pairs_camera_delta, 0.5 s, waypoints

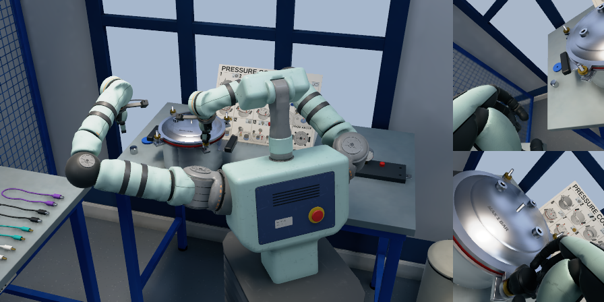R -70 -45 1788, 1 86 52, 15 -51 85, 24, tips 13 13 91, 13 65 92, 5 36 60. L -332 -70 1674, 1 85 52, 32 49 -81, 18, tips 14 -18 91, 14 -60 92, 5 -37 63. Base. Camera 1924, -1 -85 -52

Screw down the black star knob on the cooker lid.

R: position x=-1 y=+0 z=+0 rotation rx=-0.4 ry=-24.7 rz=-15.3 grip=-1 thumb thumb_x=+1 thumb_y=+1 thumb_z=+0 index index_x=+0 index_y=+0 index_z=+0 middle middle_x=+0 middle_y=+0 middle_z=+2 | L: position x=+0 y=+0 z=+0 rotation rx=+0.0 ry=+0.0 rz=+0.1 thumb thumb_x=-1 thumb_y=+0 thumb_z=+0 index index_x=+0 index_y=+0 index_z=+0 middle middle_x=+0 middle_y=+0 middle_z=+0 | base forward=+0 left=+0 turn_left=+0.0
